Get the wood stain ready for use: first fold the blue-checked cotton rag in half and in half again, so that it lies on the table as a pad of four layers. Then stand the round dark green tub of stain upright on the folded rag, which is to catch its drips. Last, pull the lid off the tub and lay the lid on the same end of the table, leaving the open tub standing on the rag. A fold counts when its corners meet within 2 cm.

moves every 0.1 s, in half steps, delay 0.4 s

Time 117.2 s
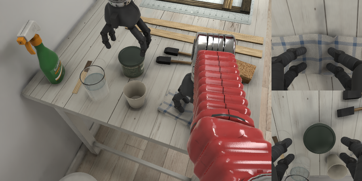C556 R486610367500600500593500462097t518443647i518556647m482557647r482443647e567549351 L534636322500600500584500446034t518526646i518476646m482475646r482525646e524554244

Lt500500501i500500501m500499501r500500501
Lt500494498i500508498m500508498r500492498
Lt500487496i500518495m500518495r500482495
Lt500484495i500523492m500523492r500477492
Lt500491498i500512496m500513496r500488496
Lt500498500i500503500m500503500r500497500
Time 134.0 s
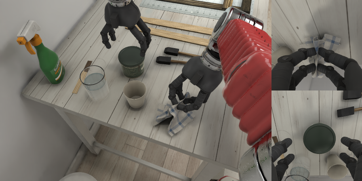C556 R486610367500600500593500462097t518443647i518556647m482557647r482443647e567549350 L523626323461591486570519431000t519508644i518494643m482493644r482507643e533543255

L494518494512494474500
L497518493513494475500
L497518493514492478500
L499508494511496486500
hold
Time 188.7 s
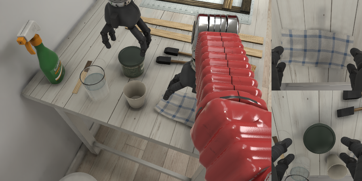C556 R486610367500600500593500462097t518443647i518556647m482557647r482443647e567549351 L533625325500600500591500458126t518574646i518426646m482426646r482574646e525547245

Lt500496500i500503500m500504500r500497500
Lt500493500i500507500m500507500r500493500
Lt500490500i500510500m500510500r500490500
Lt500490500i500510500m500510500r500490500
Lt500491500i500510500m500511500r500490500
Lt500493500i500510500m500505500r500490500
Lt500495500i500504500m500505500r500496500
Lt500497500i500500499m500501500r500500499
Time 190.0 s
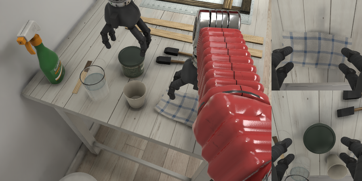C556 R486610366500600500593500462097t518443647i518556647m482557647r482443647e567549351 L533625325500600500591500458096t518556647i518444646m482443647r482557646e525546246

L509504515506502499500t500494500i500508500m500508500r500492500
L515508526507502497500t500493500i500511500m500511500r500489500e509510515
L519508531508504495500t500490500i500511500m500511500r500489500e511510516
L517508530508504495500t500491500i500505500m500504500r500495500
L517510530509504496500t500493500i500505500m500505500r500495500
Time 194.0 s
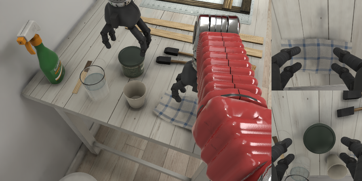C556 R486610367500600500593500462097t518443647i518556647m482557647r482443647e567549351 L533627325500600500588500453064t518540647i518460647m482460646r482540646e525547245

L499500494500464500500t500510500i500490500m500490500r500510500
L499498494500462500500t500511500i500489500m500489500r500512500e502488501
L499498494500460500500t500508500i500491500m500491500r500509500
L499500494500462500500t500505500
L500500493500462500500
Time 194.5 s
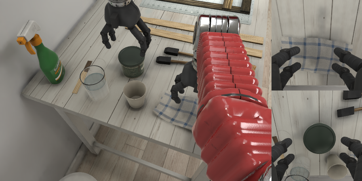C556 R486610367500600500593500462097t518443647i518556647m482557647r482443647e567549351 L533627324500600500594500466072t518544647i518456647m482456647r482544646e525547245

L500500493500462500500
L499500494500462500500r500501500
L499500494500460500500
L499498494500462500500
L499498494500462500500
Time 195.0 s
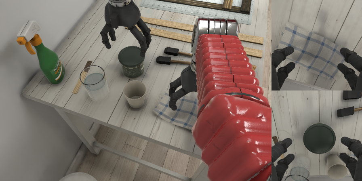C556 R486610366500600500593500462097t518443647i518556647m482557647r482443647e567549351 L532628323500600500600500501093t518554647i518446647m482446647r482554646e525545245

L499498494500462500500
L499500494500462500500
L497500493500462500500
L499500494500462500500
L499500494500462500500
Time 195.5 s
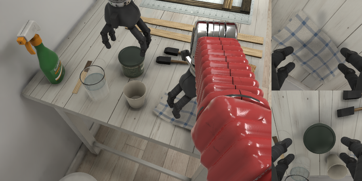C556 R486610366500600500593500462097t518443647i518556647m482557647r482443647e567549351 L532628322500600500593500537093t518555647i518446647m482446647r482554647e525544244

L499500494500464500500
L499498494500462500500
L499498494500462500500
L499500494500462500500e503488502
L499502494500466500500
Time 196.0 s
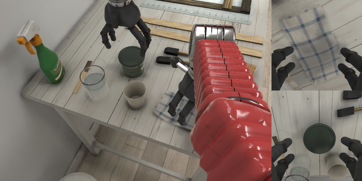C556 R486610367500600500593500462097t518443647i518556647m482557647r482443647e567549351 L531629320500600500574500567093t518555647i518446647m482446647r482554647e524543243

L502514497500480500500
L501530498
L500532500
L503522499
L503512499
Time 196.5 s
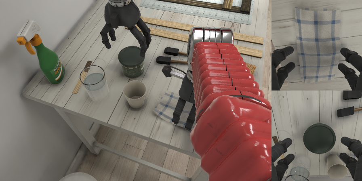C556 R486610366500600500593500462097t518443647i518556647m482557647r482443647e567549351 L530630319500600500548500588093t518555647i518446647m482446647r482554647e525542243

L501506498
L500504500
L501500498t500498500i500501500m500502500r500498500
Lt500495500i500507500m500507500r500492500
L499500494t500484500i500522500m500522500r500477500
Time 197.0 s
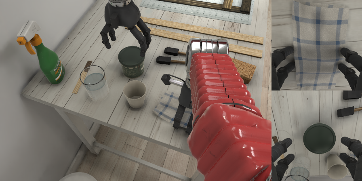C556 R486610366500600500593500462097t518443647i518556647m482557647r482443647e567549351 L530637319500600500547500588093t518555647i518446647m482446647r482554647e525545244

Lt500471497i500541494m500540494r500459494
L500502493t500462492i500553485m500552485r500448485
L500502493i500537487m500537487r500463487
L497498493t500480494i500522491m500522491r500478491
L499496494t500499501i500499502m500503500r500496500
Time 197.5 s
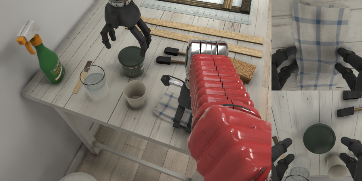C556 R486610366500600500593500462097t518443647i518556647m482557647r482443647e567549351 L530637319500600500547500588058t518539647i518465646m482465646r482535646e524545243

L499496494t500517505i500476509m500481507r500518507
Lt500530505i500461509m500465507r500534507
Lt500528504i500463507m500465506r500536506
L503492499t500522501i500477502r500524502
L503486499t500513500i500490500r500515500
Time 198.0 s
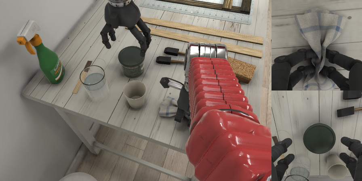C556 R486610366500600500593500462097t518443647i518556647m482557647r482443647e567549351 L529638317500600500547500588011t518518643i518491640m482489641r482511641e524545242

L500476500t500504500
L500468500i500497500m500497500r500503500
L503462499t500497500r500501500
L503462499t500498500r500499500
L501464498
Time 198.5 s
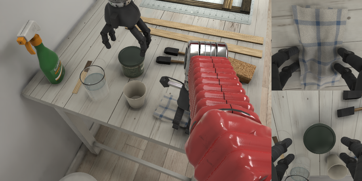C556 R486610367500600500593500462097t518443647i518556647m482557647r482443647e567549351 L529635317500600500547500588079t518550647i518455647m482454647r482548647e523544242

L503472499
L502484501
hold
hold
hold
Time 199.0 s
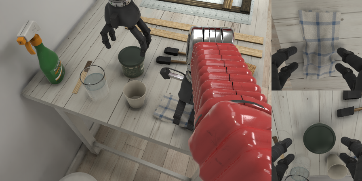C556 R486610366500600500593500462097t518443647i518556647m482557647r482443647e567549351 L529626317500600500547500588079t518548647i518453647m482452647r482548646e524539240

L503498499502514501500t500497500i500503500m500503500r500496500
L503498499502528501500t500495500i500505500m500504500r500495500
L503500499500536500500r500495500
L502500501499538502500t500496500i500505500m500504500r500495500
L502500501499538502500t500496500i500504500m500504500r500495500
L502500501500538500500t500496500m500504500
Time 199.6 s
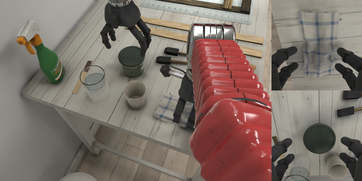C556 R486610366500600500593500462097t518443647i518556647m482557647r482443647e567549351 L529626317500600501553500585076t518546647i518454647m482454647r482546646e523539240

L503500499500536500500t500496499i500507499m500507499r500493499
L503500499500536500500t500487498i500519497m500519497r500481497
L502500501500538500500t500498500i500502500m500502500r500498500
L500500500500536500500t500503501i500495501m500496501r500505501
L502500501500538500500m500491501
